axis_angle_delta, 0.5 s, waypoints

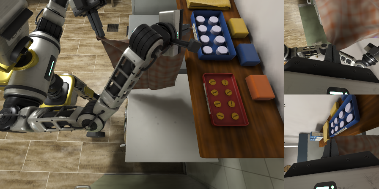R 643 42 1391, 64 67 -39, 11 -57 -81, 2. L 353 59 1352, 31 -68 -66, 87 -7 48, 2. Camera 498 -315 1701, 1 37 -93, 100 0 1

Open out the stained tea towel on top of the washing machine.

right position: 0.0 0.0 0.0; gripper: 0.3
left position: 0.0 0.0 0.0; gripper: 0.0
